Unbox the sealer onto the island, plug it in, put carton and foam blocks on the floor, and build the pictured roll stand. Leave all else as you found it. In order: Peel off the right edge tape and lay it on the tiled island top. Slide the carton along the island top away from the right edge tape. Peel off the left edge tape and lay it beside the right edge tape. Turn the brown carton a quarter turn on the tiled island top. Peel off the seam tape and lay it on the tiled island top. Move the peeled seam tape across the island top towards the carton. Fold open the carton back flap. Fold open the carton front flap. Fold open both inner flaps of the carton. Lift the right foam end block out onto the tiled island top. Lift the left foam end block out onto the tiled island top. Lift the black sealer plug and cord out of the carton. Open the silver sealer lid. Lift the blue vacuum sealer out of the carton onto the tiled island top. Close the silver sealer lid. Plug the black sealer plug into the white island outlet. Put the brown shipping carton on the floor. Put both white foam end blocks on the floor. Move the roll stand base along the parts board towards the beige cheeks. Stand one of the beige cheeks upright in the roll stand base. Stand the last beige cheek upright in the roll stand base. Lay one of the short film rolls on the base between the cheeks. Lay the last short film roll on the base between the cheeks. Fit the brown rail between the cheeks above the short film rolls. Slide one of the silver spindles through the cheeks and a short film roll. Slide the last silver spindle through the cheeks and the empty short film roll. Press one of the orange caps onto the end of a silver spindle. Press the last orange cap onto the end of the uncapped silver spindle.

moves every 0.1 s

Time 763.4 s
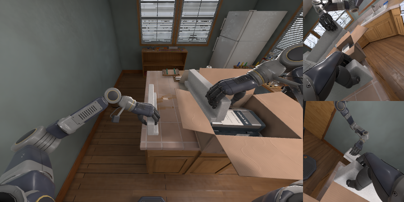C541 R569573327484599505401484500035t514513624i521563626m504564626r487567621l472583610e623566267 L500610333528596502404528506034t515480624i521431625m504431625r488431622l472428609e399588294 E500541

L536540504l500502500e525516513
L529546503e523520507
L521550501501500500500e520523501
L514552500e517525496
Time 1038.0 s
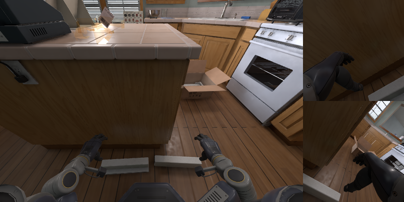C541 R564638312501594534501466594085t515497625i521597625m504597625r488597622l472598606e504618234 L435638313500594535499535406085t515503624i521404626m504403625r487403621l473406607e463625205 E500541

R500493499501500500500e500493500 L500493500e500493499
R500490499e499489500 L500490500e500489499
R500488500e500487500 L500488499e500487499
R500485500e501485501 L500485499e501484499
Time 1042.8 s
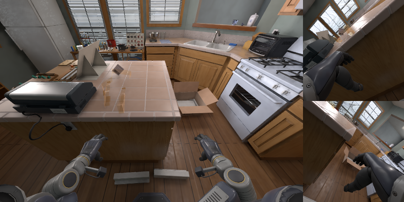C541 R564638312501594535501465594085t515497625i521597625m504597625r488597622l472598606e503618234 L435638313500594535499535406085t515503624i521404626m504403625r487403621l473406607e463625205 E500541

R500495499e501497501 L500495499e500496500
Re501499501 Le500499500
hold
hold
L500497500
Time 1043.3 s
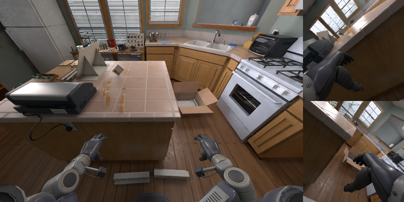C541 R564638312501594535501465594085t515497625i521597625m504597625r488597622l472598606e503618234 L435638312500594535499535406085t515503624i521404626m504403625r487403621l473406607e463625205 E500541

R500494500e501495500 L500493500e500494501
R500487500e501488500 L500487499e501486500
R501481499e501483501 L500481499e500482500
R501476499e502483501 L501476499e499482502
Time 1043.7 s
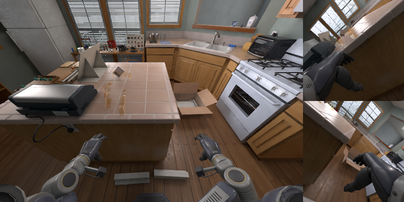C541 R564638312501594535500465594085t515497625i521597625m504597625r488597622l472598606e503618234 L435638312500594535499535406085t515503624i521404626m504403625r487403621l473406607e463625205 E500541

R500476499e503483500 L501476500e499482502
R500479499e501482500 L500479500e500482501
R500480499e500481501 L500480499e500481500
R500480500e500481501 L500480499e500480500
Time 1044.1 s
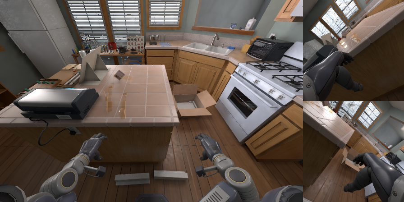C541 R564636312501594535501465594085t515497625i521597625m504597625r488597622l472598606e504619234 L435636313500594535499535406085t515503624i521404626m504403625r487403621l473406607e463625206 E500541

R500481500e500480500 L500481499e500480500
R500480499e501481500 L500480500e500480500
R500481499e500480500 L500481500e500480499
R500481499e500480500 L501481499e500480499
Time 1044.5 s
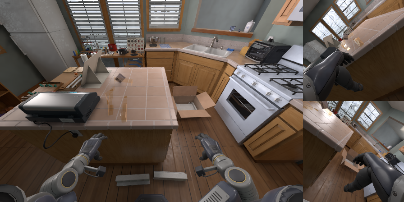C541 R564637312501594534501466594085t515497625i521597625m504597625r488597622l472598606e504620234 L435637313500594535499535406085t515503624i521404626m504403625r487403621l473406607e463626206 E500541

R500481499e500481501 L501481499e501480499
R500482499e500481501 L500482499e501480499
R500487500e498479500 L500487499e501479497
Re499487500 Le501487497
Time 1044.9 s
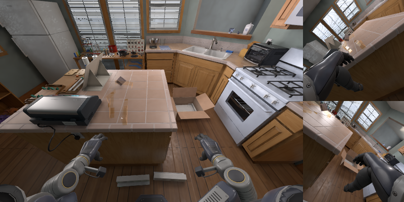C541 R564638312501594535500465594085t515497625i521597625m504597625r488597622l472598606e503619234 L435638313500594535499535406085t515503624i521404626m504403625r487403621l473406607e463626205 E500541

hold
hold
R501498499500500500500 L500498500
hold
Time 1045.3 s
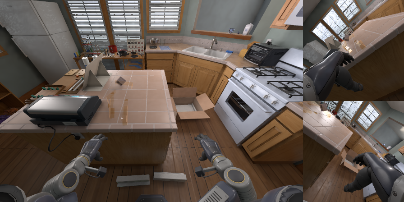C541 R564638312501594534500466594085t515497625i521597625m504597625r488597622l472598606e503618233 L435638313500594535499535406085t515503624i521404626m504403625r487403621l473406607e463625205 E500541

R500498499t500496500i500504500m500504500r500505500l500503498
R500489502t500491498i500509499m500510500r500509500l500507496
R500478507499499500500r500509500
R500468511498498500500e534526510
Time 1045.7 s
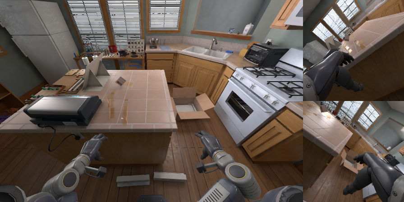C541 R564633314501594534500466594096t515489623i521605624m504605626r488606622l472604602e508622234 L435638313500594535499535406085t515503624i521404626m504403625r487403621l473406607e463625205 E500541

R500463512l500501500e552532512
R500465511499499501500e564532512
R500474508499499501500e562524510
R500481505e563516504
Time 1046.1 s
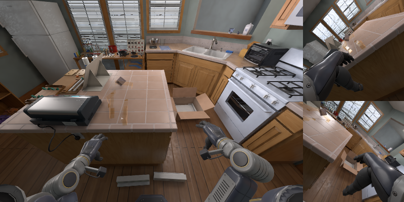C541 R564619319500595532498468595096t515488623i521606624m504607625r488607622l472605602e533635239 L435638313500594535499535406085t515503624i521404626m504403625r487403621l473406607e463625205 E500541

R499484504500499500500e575511497
R499484504499499500500e587501496
R500484504499499501500e583491502
R499479507500499501500e576483516
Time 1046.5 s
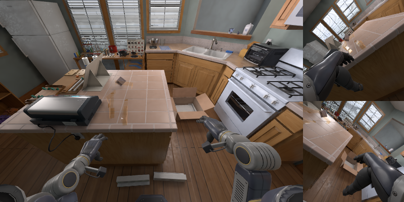C541 R564611321499595530497470595096t515488623i521606624m504607625r488607622l472604602e568635239 L435638313500594535499535406085t515503624i521404626m504403625r487403621l473406607e463625205 E500541

R499474509499499500500e573474529
R499470510499499500500e564467537
R499466511499499500500
R498459513499498500500
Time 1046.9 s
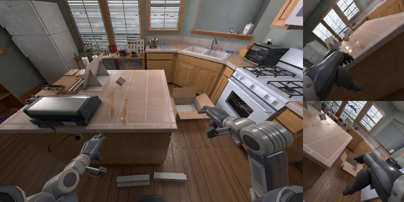C541 R563597326499596528495472596096t515488623i521606624m504607625r488607622l472604602e597621255 L435638313500594535499535406085t515503624i521404626m504403625r487403621l473406607e463625205 E500541

R498452515499498500500e540444551
R498450516498498500500e539433541
R498453514498498500500e534431525
R498461510499498500500e527441509
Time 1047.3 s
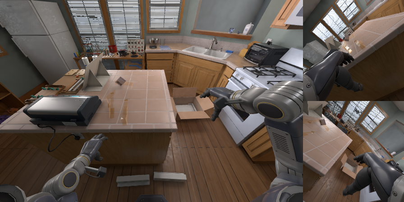C541 R563577333498597525492475597096t515488623i521606624m504607625r488607622l472604602e614593272 L435638312500594535499535406085t515503624i521404626m504403625r487403621l473406607e463625204 E500541

R499472506e517457501
R499486503e508479499
hold
hold
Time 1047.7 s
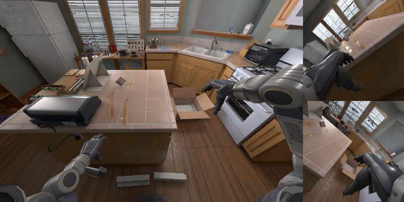C541 R562571335498597525491475597096t515488623i521606624m504607625r488607622l472604602e618581273 L435638313500594535499535406085t515503624i521404626m504403625r487403621l473406607e463625205 E500541

hold
hold
hold
R499499497
hold
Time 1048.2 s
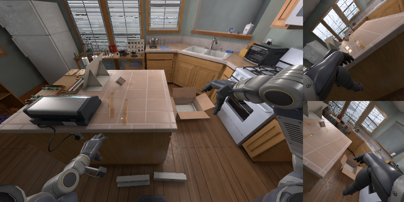C541 R562572334498597525491475596096t515488623i521606624m504607625r488607622l472604602e618582273 L435638313500594535499535406085t515503624i521404626m504403625r487403621l473406607e463625205 E500541

hold
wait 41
L500499500501500499500
L500496502
L500494505502499498500
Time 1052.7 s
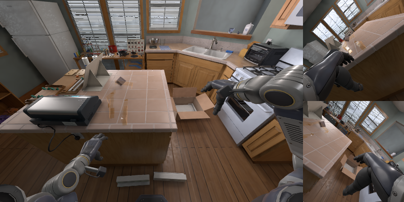C541 R562572334498597525491475596096t515488623i521606624m504607625r488607622l472604602e618582273 L435638313500594535499535406085t515503624i521404626m504403625r487403621l473406607e463625205 E500541

L501490510504499496500
L502487513506499495500
L502484515507500495500e499508516
L502481517507500495500e499510520
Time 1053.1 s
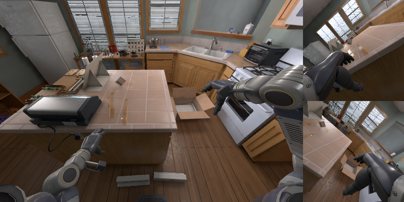C541 R562572334498597525491475596096t515488623i521606624m504607625r488607622l472604602e618582273 L436632319506590543503543410085t515503624i521404626m504403625r487403621l473406607e462628210 E500541

L502476519508500494500e495511522
L503473521509500493500e492511524
L503469522510501492500e491511527
L503465522511502492500e489511529
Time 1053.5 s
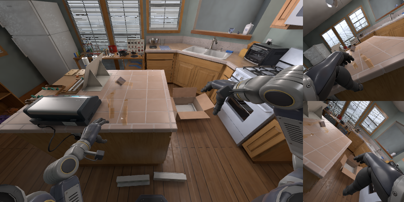C541 R562572334498597525491475596096t515488623i521606624m504607625r488607622l472604602e618582273 L438620329515583554507554416085t515503624i521404626m504403625r487403621l473406607e459633222 E500541

L503462521511502493500e486510531
L503459519511503494500e483509532
L503457518512504494500
L504456516511505494500
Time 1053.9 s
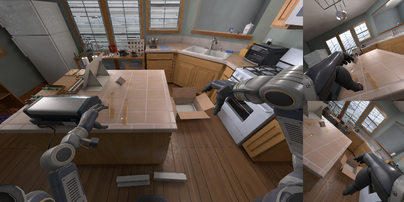C541 R562572334498597525491475596096t515488623i521606624m504607625r488607622l472604602e618582273 L440601339526570566510566426085t515503624i521404626m504403625r487403621l473406607e451637236 E500541

L505455513510506495500
L506454510510507497500e469499535
L507455507509507498500e464495533
L506458504507507499500e463491531
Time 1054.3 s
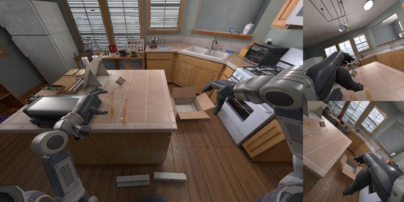C541 R562572334498597525491475596096t515488623i521606624m504607625r488607622l472604602e618581272 L443583344535560572507575434085t515503624i521404626m504403625r487403621l473406607e438636252 E500541

L508461501505508500500e462487530
L509465499504508502500e460483527
L510469498502508503500e459480523
L510473496500507504500e459476520
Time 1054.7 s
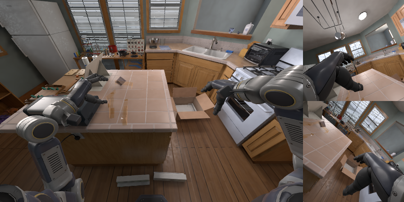C541 R562571334498597525491475596096t515488623i521606624m504607625r488607622l472604602e618581272 L448565345544556570496579439085t515503624i521404626m504403625r487403621l473406607e420629264 E500541

L509479495498506505500e459473516
L509484494497505506500e459470512
L507489494495504507500e460467508
L505494494493503508500e462464504
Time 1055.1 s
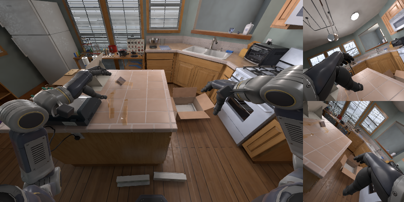C541 R562571334498597525491475596096t515488623i521606624m504607625r488607622l472604602e619581272 L452558343544563564485576437085t515503624i521404626m504403625r487403621l473406607e401615270 E500541

L504498495492501508500e465463501
L501502495491499508500e468462497
L498504495491498507500e471461494
L496507495490497507500e474461492
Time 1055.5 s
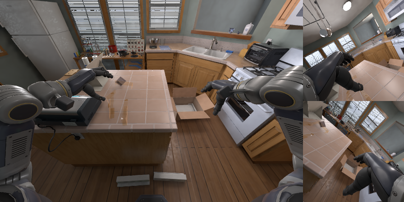C541 R562572334498597525491475596096t515488623i521606624m504607625r488607622l472604602e619582272 L453559341536576555476564427085t515503624i521404626m504403625r487403621l473406607e386598269 E500541

L494509495489496508500e477460491
L492509496490495507500e481461489
L490510496490494506500e484464488
L489510495490494506500e487466488
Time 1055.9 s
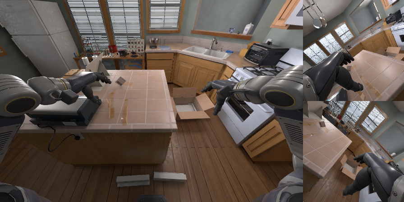C541 R562572334498597525491475596096t515488623i521606624m504607625r488607622l472604602e619582272 L448564339522588542476547415085t515503624i521404626m504403625r487403621l473406607e378581264 E500541

L488509495491493506500e490468489
L488509495492493505500e493470489
L488508495493493504500e494474488
L489507495494494504500e497477491
